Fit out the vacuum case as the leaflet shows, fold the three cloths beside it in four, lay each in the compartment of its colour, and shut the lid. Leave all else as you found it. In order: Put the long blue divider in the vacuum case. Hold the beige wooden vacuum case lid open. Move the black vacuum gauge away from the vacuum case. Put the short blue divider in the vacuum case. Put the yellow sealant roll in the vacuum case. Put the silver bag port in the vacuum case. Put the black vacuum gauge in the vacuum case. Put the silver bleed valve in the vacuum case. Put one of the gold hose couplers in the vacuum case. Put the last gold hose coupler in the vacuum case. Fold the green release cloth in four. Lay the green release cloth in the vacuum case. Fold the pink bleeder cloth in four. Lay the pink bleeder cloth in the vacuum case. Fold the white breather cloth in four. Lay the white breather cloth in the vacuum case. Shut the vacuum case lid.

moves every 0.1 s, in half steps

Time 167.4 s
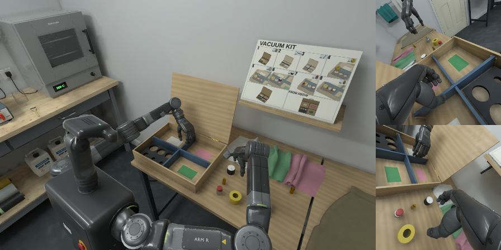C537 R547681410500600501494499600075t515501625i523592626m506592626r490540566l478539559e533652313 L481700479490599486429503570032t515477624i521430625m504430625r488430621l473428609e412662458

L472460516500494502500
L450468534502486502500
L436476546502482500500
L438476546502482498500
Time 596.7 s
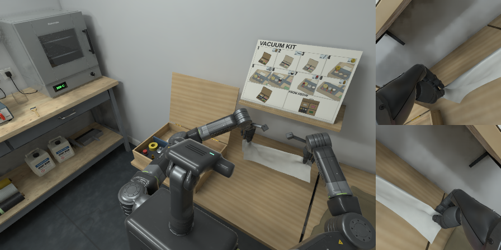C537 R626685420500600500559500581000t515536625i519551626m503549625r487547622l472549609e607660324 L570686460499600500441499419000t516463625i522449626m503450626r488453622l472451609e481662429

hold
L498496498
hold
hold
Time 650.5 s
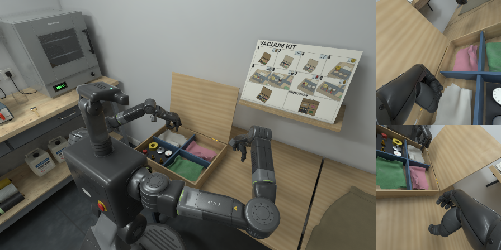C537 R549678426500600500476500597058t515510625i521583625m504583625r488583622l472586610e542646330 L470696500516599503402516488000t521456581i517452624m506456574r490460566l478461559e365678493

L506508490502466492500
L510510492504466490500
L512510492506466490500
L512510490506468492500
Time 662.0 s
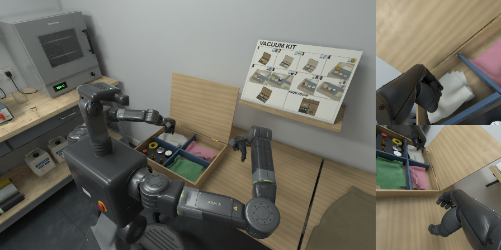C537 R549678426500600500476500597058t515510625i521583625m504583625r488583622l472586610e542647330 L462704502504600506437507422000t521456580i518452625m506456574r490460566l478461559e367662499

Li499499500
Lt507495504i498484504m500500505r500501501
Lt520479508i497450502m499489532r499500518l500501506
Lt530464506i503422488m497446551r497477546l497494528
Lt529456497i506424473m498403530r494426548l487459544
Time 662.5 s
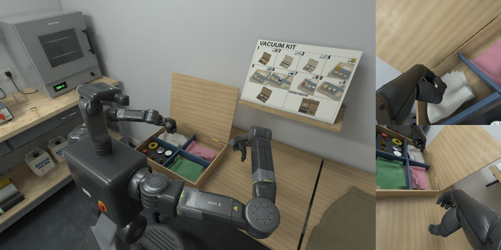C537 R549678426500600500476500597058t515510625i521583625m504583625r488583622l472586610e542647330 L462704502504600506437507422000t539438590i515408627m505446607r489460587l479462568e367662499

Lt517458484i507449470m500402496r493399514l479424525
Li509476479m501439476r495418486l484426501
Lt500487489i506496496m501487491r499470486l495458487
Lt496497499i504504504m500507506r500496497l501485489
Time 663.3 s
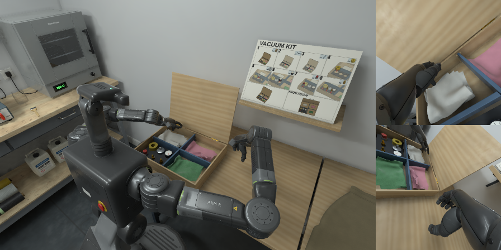C537 R549678426500600500476500597058t515510625i521583625m504583625r488583622l472586610e542647330 L462704502504600506437507422000t547411590i529377615m504447607r487435614l462425604e367662499

Lt485508503i500509505m502514461r502528446l516538454
Lt494504501i499507504m499500486r501502475l507506470
Lt499503500m500500495r500499492l500501491
Lt500503501m500499496l501500498
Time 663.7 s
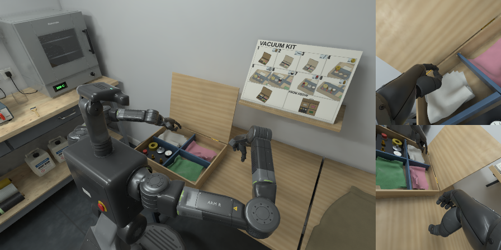C537 R549678426500600500476500597058t515510625i521583625m504583625r488583622l472586610e542647330 L462704502504600506437507422000t533420594i529388621m505460566r490463560l478463558e367662499

L498502500r500499498l500500498
L498506500i500501500
L498510500
L498510500l500500498
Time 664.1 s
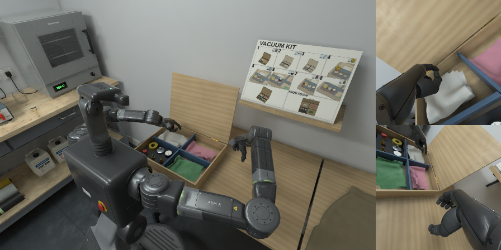C537 R549678426500600500476500597058t515510625i521583625m504583625r488583622l472586610e542647330 L462705502504600506437507422000t532422595i529390622m506460564r490462559l478463556e367663499

L498510500l500499499
L498510500
L498510500
L498510500
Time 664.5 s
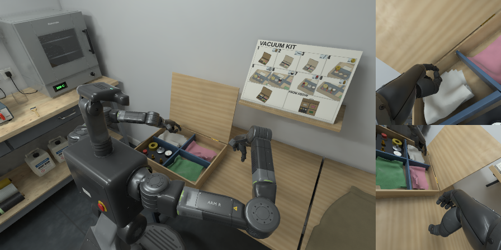C537 R549678427500600500476500597058t515510625i521583625m504583625r488583622l472586610e542647330 L462708502504600506437507422000t532422595i529390621m506460564r490462559l478462555e367664499

L498510500
L498510502
L498508502
L498508500
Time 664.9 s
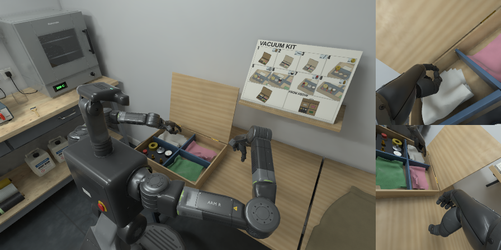C537 R549678427500600500476500597058t515510625i521583625m504583625r488583622l472586610e542647330 L462710503504600506437507422000t532422595i529390621m506460564r490462559l478462555e367665498

L498510500
L498510500
L498510500
L498510500e500498500
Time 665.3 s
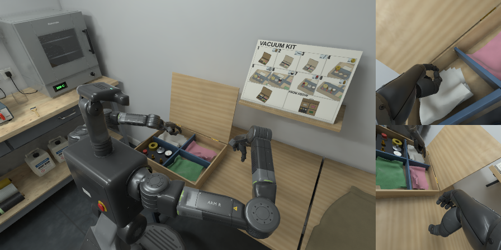C537 R549678426500600500476500597058t515510625i521583625m504583625r488583622l472586610e542647330 L463713503504600506437507422000t532422595i529390621m506460564r490462559l478462555e367667498

L498510500
L498508500
L498510500
L498510500
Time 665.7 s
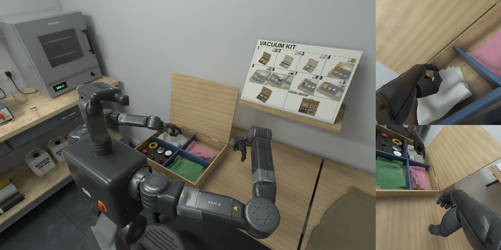C537 R549678426500600500476500597058t515510625i521583625m504583625r488583622l472586610e542646330 L463715503504600506437507422000t532422595i529390621m506460564r490462559l478462555e367667498

L498510500
L498510500
L498508500
L496504500
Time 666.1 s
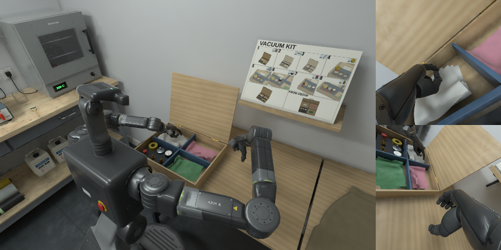C537 R549678426500600500476500597058t515510625i521583625m504583625r488583622l472586610e542646330 L463717503504600506437507422000t532422595i529390621m506460564r490462559l478462555e367668497

hold
hold
hold
L498506500
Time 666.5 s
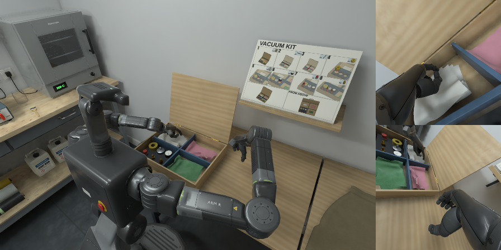C537 R549678426500600500476500597058t515510625i521583625m504583625r488583622l472586610e542646330 L463718503504600506437507422000t532422595i529390621m506460564r490462559l478462555e367668497

L498514500
L498518500
L498514500
L498508500
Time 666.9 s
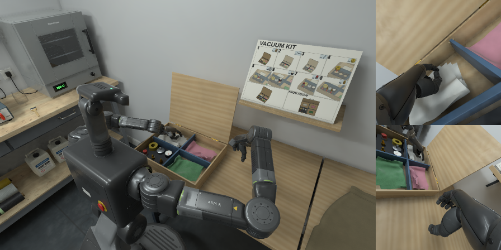C537 R549678427500600500476500597058t515510625i521583625m504583625r488583622l472586610e542646330 L463722503504600506437507422000t532422595i529390621m506460564r490462559l478462555e367670497

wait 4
L498500500
hold
L498502500
hold
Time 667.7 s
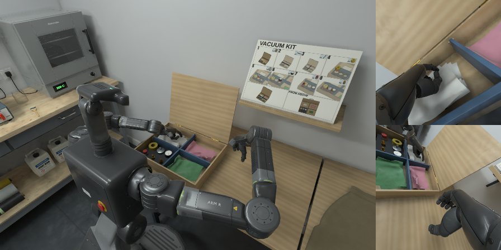C537 R549678426500600500476500597058t515510625i521583625m504583625r488583622l472586610e542646330 L463722503504600506437507422000t532422595i529390621m506460564r490462559l478462555e367670497

hold
L498502500i500499500
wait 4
L500500498i500501500
L504500494498500502500
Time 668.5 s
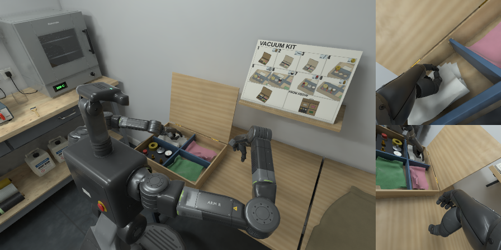C537 R549678426500600500476500597058t515510625i521583625m504583625r488583622l472586610e542646330 L463722503504600506437507422000t532422595i528389621m506460564r490462559l478462555e367671497

L508502490
L508500488i501501500
L508500488
L508502488i502502501
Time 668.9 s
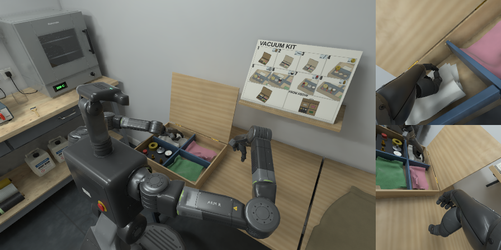C537 R549678426500600500476500597058t515510625i521583625m504583625r488583622l472586610e542646330 L465722501504600506438507422000t532422595i528389621m506460564r490462559l478462555e369671497

L508502488
L506500488i502503501
L506500488
L508502490i501504501
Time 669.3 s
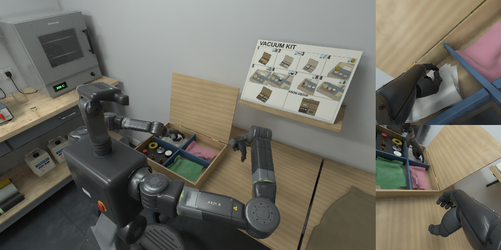C537 R549678426500600500476500597058t515510625i521583625m504583625r488583622l472586610e542646330 L467722499504600506438507422000t532422595i529389621m506460564r490462559l478462555e371672496

L508502488
L506500488
L504500490
Li501503502
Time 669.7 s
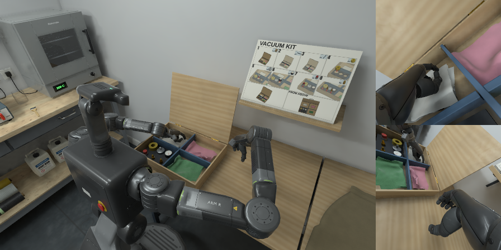C537 R549678426500600500476500597058t515510625i521583625m504583625r488583622l472586610e542646330 L469722497504600506438507422000t532422595i529390621m506460564r490462559l478462555e374673496

L498502498i501503502
hold
Li501503501
L498502498498502502500
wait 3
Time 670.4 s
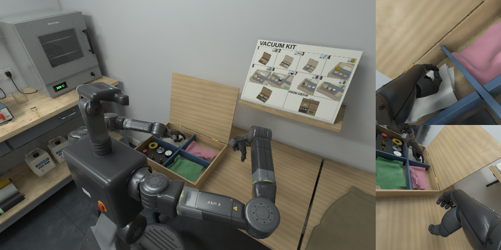C537 R549678426500600500476500597058t515510625i521583625m504583625r488583622l472586610e542646330 L469722497504600506437507422000t532422595i529390622m506460564r490462559l478462555e374673496

L498490498
L498480498
L498470500498502502500
L498466502i499499499
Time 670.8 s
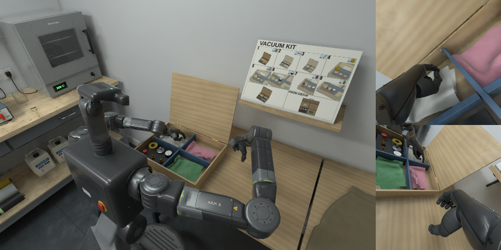C537 R550678426500600500476500597058t515510625i521583625m504583625r488583622l472586610e542646330 L469718497503600505436505423000t532422595i530393622m506460564r490462559l478462555e374671497

L494460504498508500500i499498499
L490456506500514500500
L486454508500518500500i500498500
L488454506500520500500i500499500
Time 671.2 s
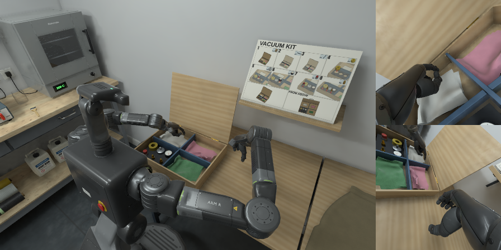C537 R549678426500600500476500597058t515510625i521583625m504583625r488583622l472586610e542646330 L467710498503600504429505430000t532422595i529390622m506460564r490462559l478462555e371667498

L488454508500520500500e476468506
L488456506500518500500e476468506
L490472504498512498500
hold
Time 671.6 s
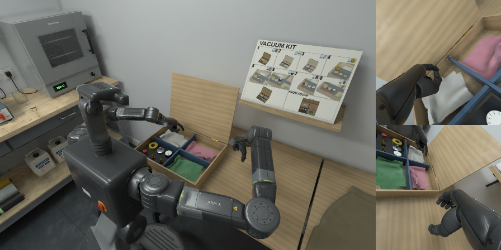C537 R549678426500600500476500597058t515510625i521583625m504583625r488583622l472586610e542646330 L465703499504600503422505438000t532422595i529390622m506460564r490462559l478462555e366661499

L498498500500500500500
hold
hold
L498500500
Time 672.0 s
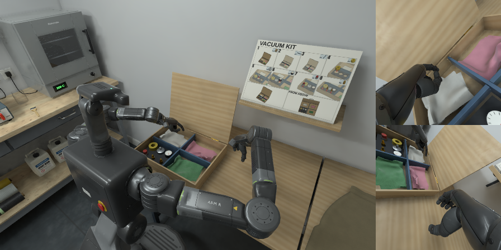C537 R550678426500600500476500597058t515510625i521583625m504583625r488583622l472586610e542646330 L465703499503600504422505437000t532422595i529390622m506460564r490462559l478462555e366661499

L496502504500496500500
L496506506500494500500
L496508506500492500500
L496510504500492500500
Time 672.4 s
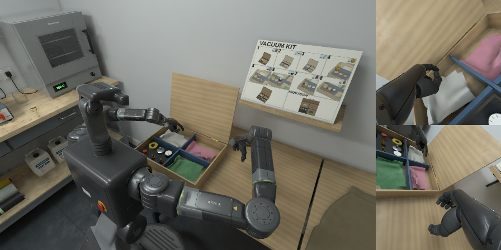C537 R549678427500600500476500597058t515510625i521583625m504583625r488583622l472586610e542646330 L465705501503600504425505434000t532422595i529390622m506460564r490462559l478462555e367662499

L496508506500492500500
L496508506500492500500
L496508506500494500500
L496508506500494500500
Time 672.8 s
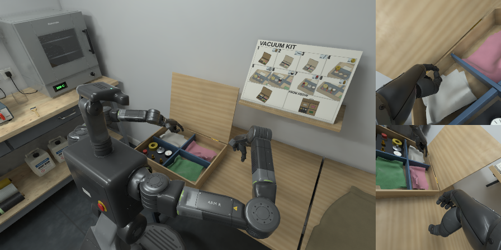C537 R549678426500600500476500597058t515510625i521583625m504583625r488583622l472586610e542646330 L465707502503600504428505430000t532422595i529390622m506460564r490462559l478462555e367663499

L496508506500492498500
L496508506500492498500
L496508506500494500500
L496508506500494500500
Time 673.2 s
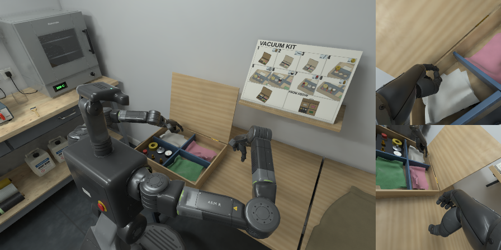C537 R549678426500600500476500597058t515510625i521583625m504583625r488583622l472586610e542646330 L465709503503600504432505427000t532422595i529390622m506460564r490462559l478462555e367664498

L494508506500492500500
L494508506502492500500
L496508506502492500500
L498508504
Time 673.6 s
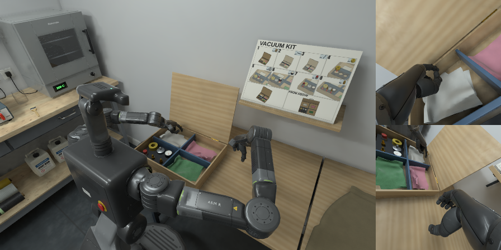C537 R549678426500600500476500597058t515510625i521583625m504583625r488583622l472586610e542646330 L464711505503600505436505423000t532422595i529390622m506460564r490462559l478462555e368666498

L498510502
L498510502
L498510500
L498510500
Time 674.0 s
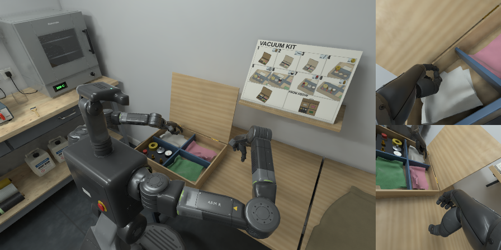C537 R549678426500600500476500597058t515510625i521583625m504583625r488583622l472586610e542646330 L464714505503600505436505423000t532422595i529390622m506460564r490462559l478462555e368667498

L498510500
L498510500
L498510500
L498510500
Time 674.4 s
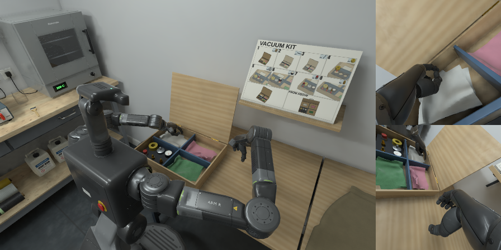C537 R549678426500600500476500597058t515510625i521583625m504583625r488583622l472586610e542646330 L464716505503600505436505423000t532422595i529390622m506460564r490462559l478462555e368668497

L498510500
L498510500
L498506500
hold
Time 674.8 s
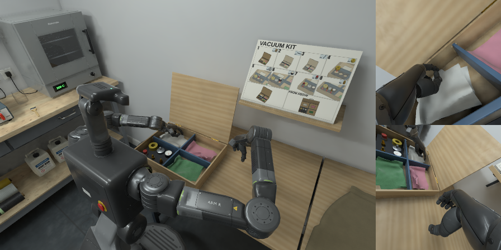C537 R549678426500600500476500597058t515510625i521583625m504583625r488583622l472586610e542646330 L464718505503600505436505423000t532422595i529390622m506460564r490462559l478462555e368669497

L498498500
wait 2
L498506500
L498514500e502500500
L498518500
L498514502
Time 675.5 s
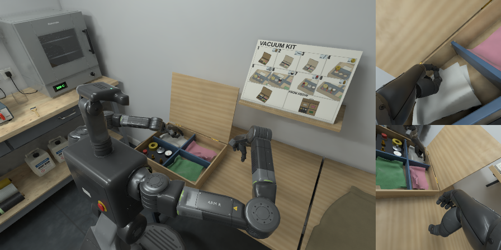C537 R549678426500600500476500597058t515510625i521583625m504583625r488583622l472586610e542646330 L464721505503600505436505423000t532422595i529390622m506460564r490462559l478462555e368670497

L498508500
L498502500
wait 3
L498500500
L498502500
hold
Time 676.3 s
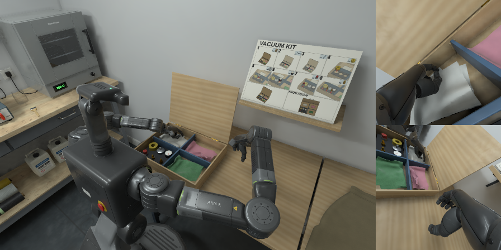C537 R549678426500600500476500597058t515510625i521583625m504583625r488583622l472586610e542646330 L465722506503600505436506423000t532422595i529390622m506460564r490462559l478462555e368670497

hold
Li500499499
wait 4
L500500498498498500500
L504500494
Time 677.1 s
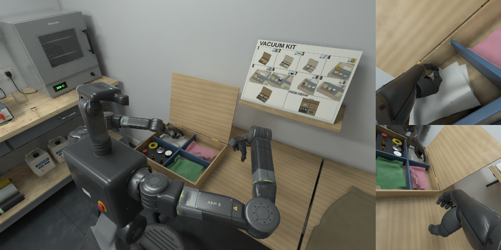C537 R549678426500600500476500597058t515510625i521583625m504583625r488583622l472586610e542646330 L465722505503600505437506422000t532422595i528390621m506460564r490462559l478462555e368671497

L508500490500498500500
L510500488i501501501
L510500488i501501501
L510500490
